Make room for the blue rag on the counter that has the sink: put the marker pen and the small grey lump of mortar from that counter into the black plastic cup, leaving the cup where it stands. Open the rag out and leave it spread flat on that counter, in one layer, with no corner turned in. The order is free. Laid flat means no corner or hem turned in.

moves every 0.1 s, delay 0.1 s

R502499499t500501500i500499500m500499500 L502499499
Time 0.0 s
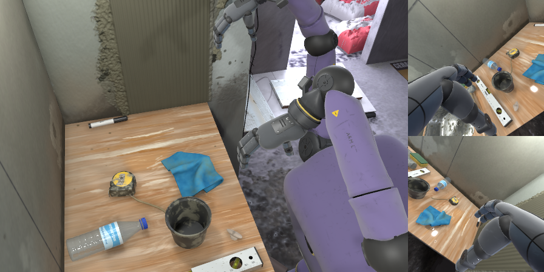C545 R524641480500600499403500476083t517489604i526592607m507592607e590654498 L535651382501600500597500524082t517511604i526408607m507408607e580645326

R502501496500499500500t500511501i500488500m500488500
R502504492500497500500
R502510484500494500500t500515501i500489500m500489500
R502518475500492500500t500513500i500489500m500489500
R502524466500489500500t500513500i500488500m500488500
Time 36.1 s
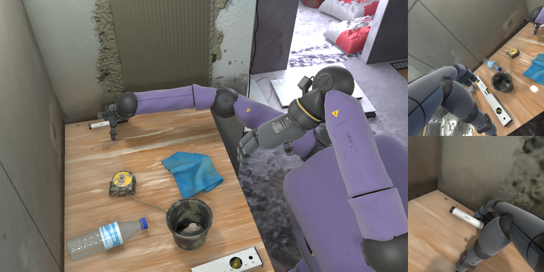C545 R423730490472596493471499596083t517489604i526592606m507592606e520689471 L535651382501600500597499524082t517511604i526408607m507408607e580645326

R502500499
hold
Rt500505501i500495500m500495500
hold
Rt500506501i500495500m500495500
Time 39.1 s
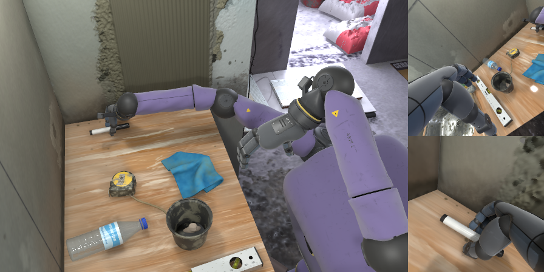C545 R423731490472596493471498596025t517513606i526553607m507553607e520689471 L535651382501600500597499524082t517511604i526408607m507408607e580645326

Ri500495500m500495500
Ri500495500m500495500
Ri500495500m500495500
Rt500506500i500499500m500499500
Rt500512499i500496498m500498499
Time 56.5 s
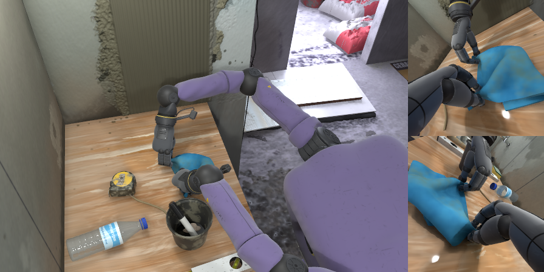C545 R474731451500600499476499403001t517535607i526552607m507552607e542695505 L491731421505599510576503435002t517467607i526449607m507449607e546694337

Rt504534480i500478487m500487494 L502502499t502475490i500517493m500511496
Lt504464482i500523487m500515493
Rt504532481 Lt504463480i500524486m500515493
R502501501
hold
hold
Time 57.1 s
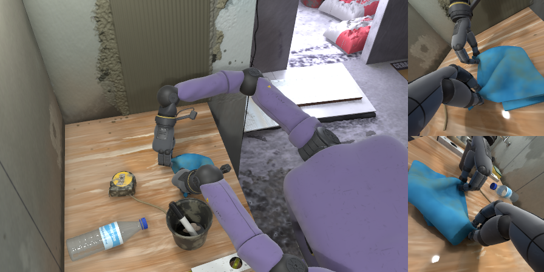C545 R474731451500600499476499403000t517537606i526551606m507551606e542695505 L491731421505599510576503435000t517464607i526450607m507450607e546694337

hold
R501500500 L502501498
R502496501 L503497499
R502490501 L504491499
R504479501 L505480499
R507469500i500479488 L507470500
R511464501500501500500 L511464501500500501500
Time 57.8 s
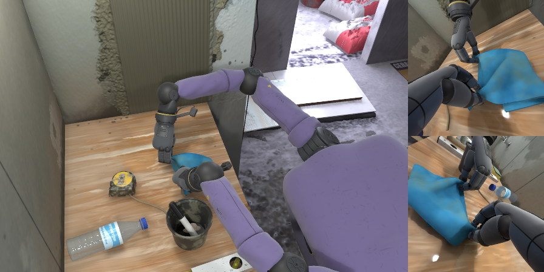C545 R475726452500600500476500403000t517537606i526551606m507551606e543693505 L492725421505599510576503435000t517464607i526450607m507450607e547691338

R516463503500502500500 L515463503
R522465506501503500500 L520465505500499502500e508479501
R528468508501504500500 L525469507500498503500e511473501
R533471509500505500500 L528471508501498503500e513471499
R535473510500505500500 L530473508501498503500e513474499
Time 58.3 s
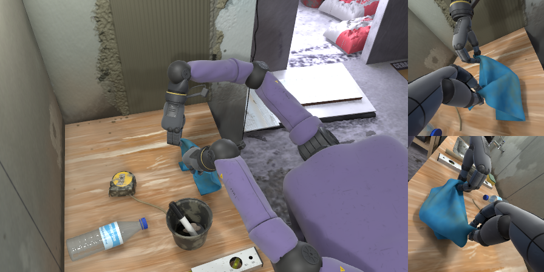C545 R486708455500600500471500404000t517537606i526551606m507551606e551691510 L502708424501600510577505436000t517464607i526450607m507450607e552677338

R536473509500505500500 L531474509501498503500
R535475509500506499500 L531475509500497503500
R535474510500506499500 L531474509500497504500e516479503
R536473510501505500500 L532474509501498504500e521473505
R536473510501505500500 L532474509501498504500e522475506
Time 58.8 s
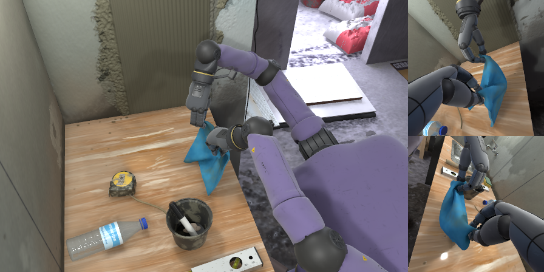C545 R504694460500600500461499408000t516537606i526551606m507551606e560694515 L517694429494599511579511440000t517464607i526450607m507450607e561663338

R536474510500505500500 L531474509500498503500i500525486e520481508
R535475510500506499500 L531475509500498503500
R535474509500506499500 L530475509501497503500m500516493
R532476508500505500500 L528477508501498503500t504464480i500525485
R528480507501504500500 L524480506500498503500
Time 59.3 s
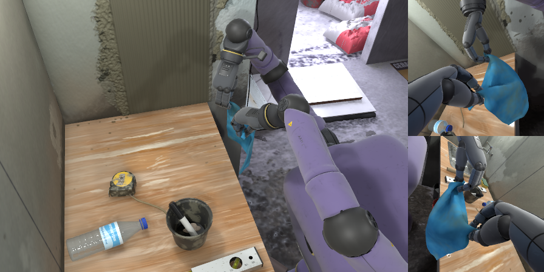C545 R523681466500600500452500413000t516537606i526551606m507551606e565694517 L533681434487599511581517443000t517464607i526450608m507450608e572654342

R520485505 L517485504t505463480
R513490502500501500500 L512490502500499501500
R506495500500501500500
L503498500m500516492
hold
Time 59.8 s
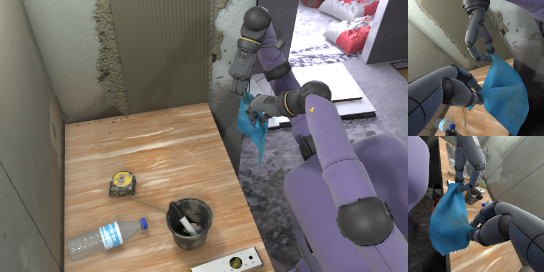C545 R530676468500600500448500414000t516537606i526551606m507551606e566693518 L539676436485598511581519445000t517464607i526450608m507450608e575652344

hold
hold
L501499499500500501500
hold
hold
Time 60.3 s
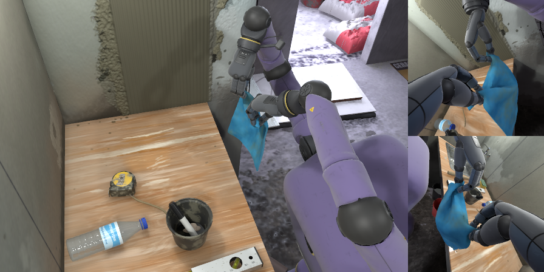C545 R530676468500600500448500414000t516537606i526551606m507551606e566693518 L539676436484598511581519445000t517464607i526450608m507450608e576652344

R502498499
hold
hold
hold
hold
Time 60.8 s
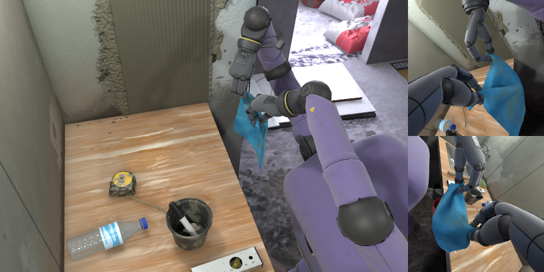C545 R530676468500600500448500414000t516537606i526551606m507551606e566693517 L539676436484598511581519445000t517464607i526450608m507450608e576652344

hold
hold
hold
hold
hold
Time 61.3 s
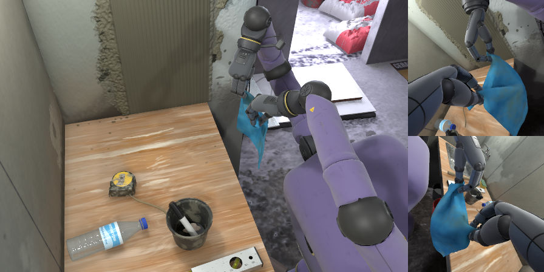C545 R530676468500600500448500414000t516537606i526551606m507551606e566693517 L539676436484598511581519445000t517464607i526450608m507450608e576652344

hold
hold
hold
hold
hold
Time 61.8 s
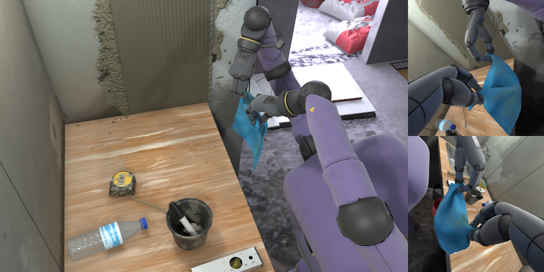C545 R530676468500600500448500414000t516537606i526551606m507551606e566693517 L539676436484598511581519445000t517464607i526450608m507450608e576652344

hold
hold
hold
hold
hold
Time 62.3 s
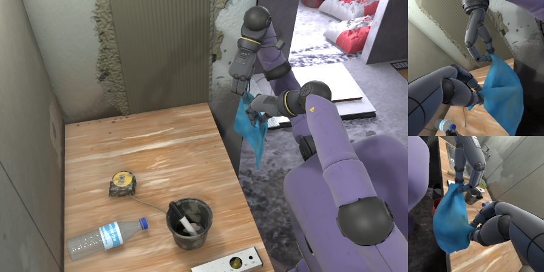C545 R530676468500600500448500414000t516537606i526551606m507551606e566693518 L539676436484598511581519445000t517464607i526450608m507450608e576652344

hold
hold
hold
hold
hold
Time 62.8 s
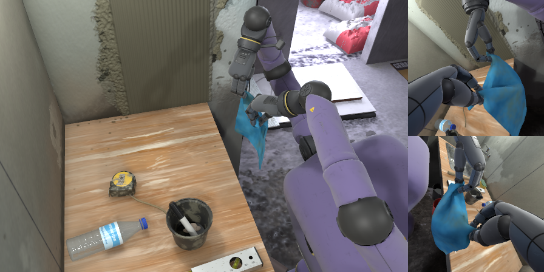C545 R530676468500600500448500414000t516537606i526551606m507551606e566693518 L539676436484598511581519445000t517464607i526450608m507450608e576652344

hold
hold
hold
hold
hold
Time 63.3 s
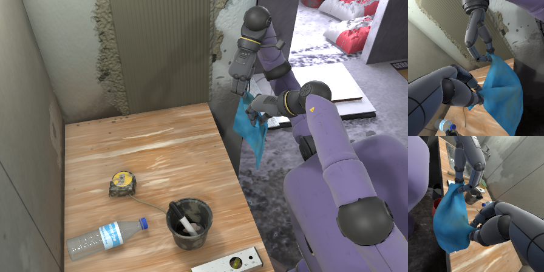C545 R530676468500600500448500414000t516537606i526551606m507551606e566693518 L539676436484598511581519445000t517464607i526450608m507450608e576652344

hold
hold
hold
hold
hold
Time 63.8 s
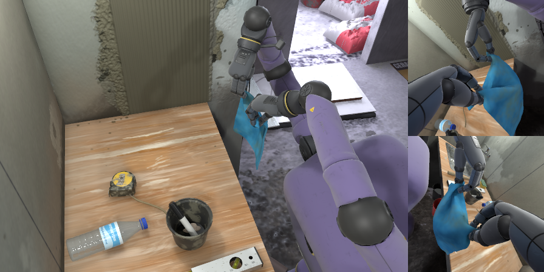C545 R530676468500600500448500414000t516537606i526551606m507551606e566693517 L539676436484598511581519445000t517464607i526450608m507450608e576652344

hold
hold
hold
hold
hold
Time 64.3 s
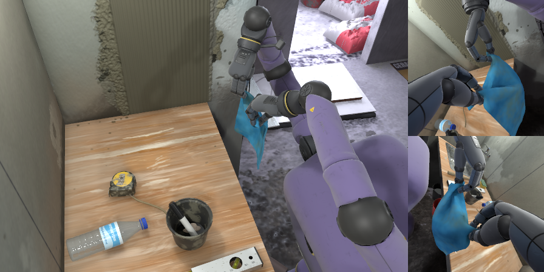C545 R530676468500600500448500414000t516537606i526551606m507551606e566693517 L539676436484598511581519445000t517464607i526450608m507450608e576652344

hold
hold
hold
hold
hold
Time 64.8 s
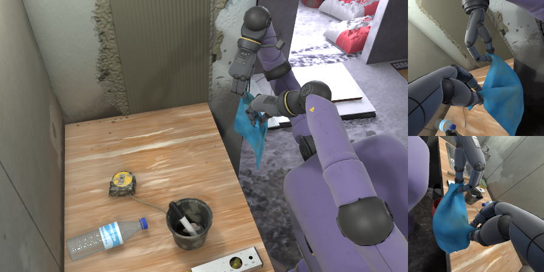C545 R530676468500600500448500414000t516537606i526551606m507551606e566693517 L539676436484598511581519445000t517464607i526450608m507450608e576652344

hold
hold
R500503499 L501503499
R499509499 L500508499
R498518499 L498517499e496502496
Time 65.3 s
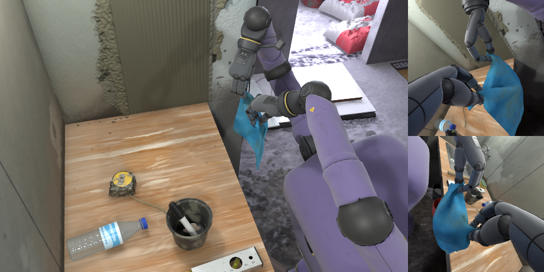C545 R530677468500600500448500414000t516537606i526551606m507551606e566694518 L539677436484598511581519445000t517464607i526450608m507450608e575652344

R497525499 L497525498e494503496
R495532498 L495532498e491506496
R492535497 L492536498e489509497
R489533497499500500500 L489534497e488510497
R484530496 L485530495
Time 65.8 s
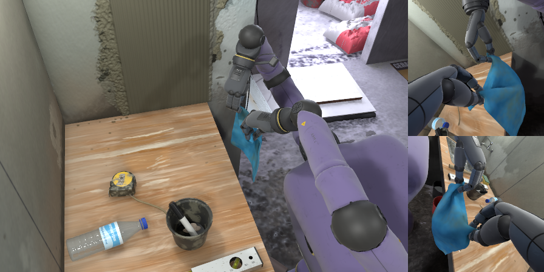C545 R526693467500600500448500414000t516537606i526551606m507551606e568707520 L536693435484598511581519445000t517464607i526450608m507450608e571655342

R479525494498500501500 L479525493501500501500e480517494
R475521492498500502500 L475522492e477521493
R472519492498500502500 L472520492501500501500e478522493
R471517492498500502500 L471517492501500502500e478524493
R471516492498500502500 L470516491e479525493
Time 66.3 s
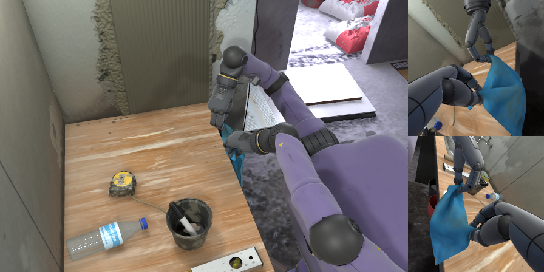C545 R512707464498600497449496414000t516537606i526551606m507551606e567710520 L522707432483598512581521445000t517464607i526450608m507450608e560665339

R470515492497500502500 L470515491501500501500e480526494
R470515492 L470515491501500502500e482526494
R470514491498501502500 L470515491501500502500e484525495
R470513491497501502500 L470514490e484528496
R470513492497500502500e493493498 L470512490501500502500e486527497
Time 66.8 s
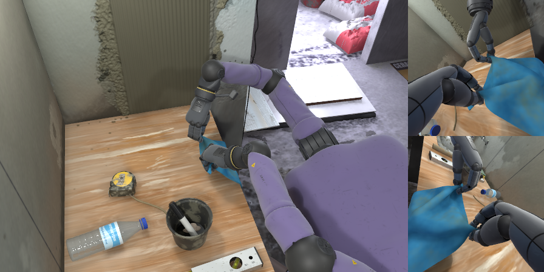C545 R495715460496600493448491415000t516537606i526551606m507551606e563704518 L505716428481597513580524445000t517464607i526450608m507450608e551678336

R470513492498500502500e492496497 L470512491e490523499
R471510491498500502500e482486490 L470511491e493518501
R473508491e482484489 L473510492501500501500
R476508492499500501500 L476509493e494520503
R479509493 L479509493e493523504
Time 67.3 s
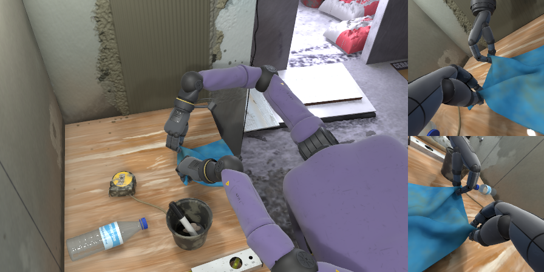C545 R479722456493599489449487415000t516537606i526551606m507551606e554698514 L489722424479597515580526446000t517464607i526450608m507450608e547688336

R481508494 L481508494e495521505
R485506495 L485506495
R488504496 L489505496500500501500
R492503497 L492503497
R495501498 L495501497
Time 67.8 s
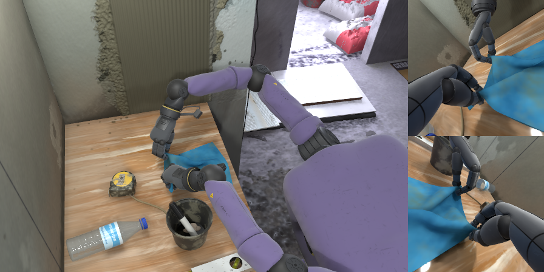C545 R470727454493599489449487415000t516537606i526551606m507551606e548695510 L479727422479597515580526446000t517464607i526450608m507450608e546695338

hold
R501498499
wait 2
Rt504526485i500482490m500491496 Lt504469484i500521488m500512494
Rt502504497i500499498m500504500 Lt501492496i500503496m500497498
Rt501477501i500518501m500516501 Lt500521500i500482499m500481499
Rt501470501i500525501m500521501 Lt500530499i500478499m500476499
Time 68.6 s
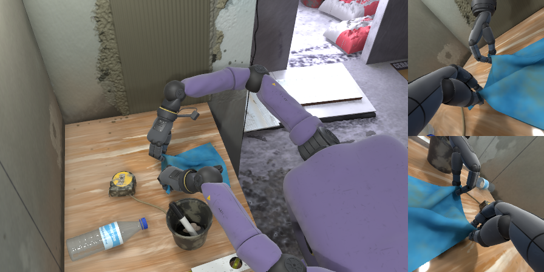C545 R469727453493599489449486415001t516535605i526552606m507552606e548695509 L478727421478597515580526446000t517464606i526448607m507448607e546695338

Rt500467500i500524500m500520501 Lt500533499i500475499m500477499
Rt500482498i500513499m500512499 Lt500519498i500487499m500487499
Rt500493499i500505500 Lt500508499i500495500m500495500
Ri500501500m500501500
hold
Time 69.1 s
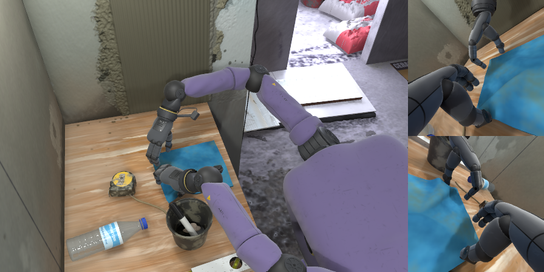C545 R469727453493599488449486415057t517504606i526576607m507576607e548695509 L478727421478597515580526446057t517496605i526423607m507423607e546695338

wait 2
R501494499 L502494499
R502488499 L503489499
R503479500 L505480498
R504472501500501500500t500494500i500506500m500506500 L508472496500499500500t500505500i500495500m500495500
R508466504501502500500t500485499i500516500m500515500 L514465493499497499500t500515499i500485500m500485500
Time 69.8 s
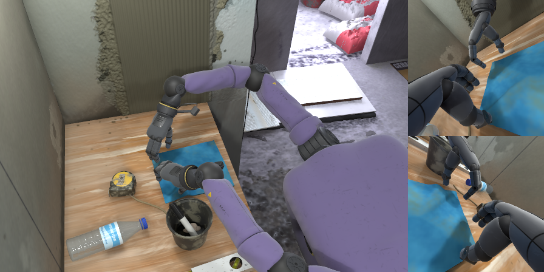C545 R469720454493599488448486416059t517503606i526577607m507577607e548693509 L480720421478597515580526446059t517497606i526423607m507423607e546692337

R513464508501503499500m500515500 L521461489499496498500e507474490
R519464513502504499500 L528460485499494497500
R522465517503505498500 L533462481498492496500
R524466518503506498500 L537462479498491496500e517462483
R524467518503507498500 L538464477498490496500i500499500m500499500e520462482
